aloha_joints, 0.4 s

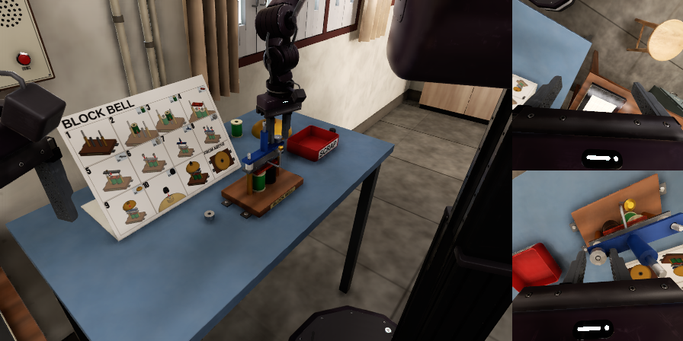R joints 92 45 -130 116 -54 -14 -163, 356 -196 969, 0 0 -100, 66 76 0, 36. L joints -32 124 12 100 -61 24 120, 451 441 1158, 0 0 -100, 0 100 0, 110. Torso joints 920. Base. Camera 180 572 1382, 25 -79 -56, -96 -29 0
[-0.557, 2.167, 0.210, 1.742, -1.058, 0.418, 2.086, 1.00, 1.614, 0.779, -2.262, 2.029, -0.951, -0.250, -2.838, 0.33, 0.920, 0.000, 0.000, 0.000]

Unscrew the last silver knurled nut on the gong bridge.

[-0.557, 2.167, 0.209, 1.743, -1.058, 0.418, 2.086, 1.00, 1.533, 0.816, -2.155, 2.017, -1.018, -0.276, -2.210, 0.33, 0.920, 0.000, 0.000, 0.000]
